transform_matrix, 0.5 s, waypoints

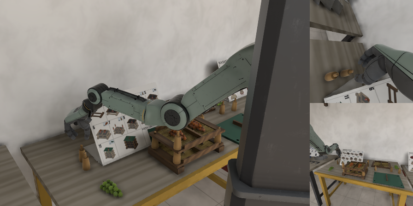R 385 688 133, 23 -3 -97, 15 99 0, 38, tips 20 28 149, 31 85 150, 9 85 149, -13 48 80. Base. Camera -660 245 782, 91 10 -41, 11 -99 1
matrix: -0.960 0.153 0.234 0.385 0.150 0.988 -0.033 0.688 -0.237 0.003 -0.972 0.133; gripper: 0.038; thumb: 0.020 0.028 0.149; index: 0.031 0.085 0.150; middle: 0.009 0.085 0.149; ring: -0.013 0.048 0.080
base: 0.000 0.000 0.000

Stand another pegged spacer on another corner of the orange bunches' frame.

matrix: -0.960 0.153 0.234 0.385 0.150 0.988 -0.033 0.688 -0.237 0.003 -0.972 0.110
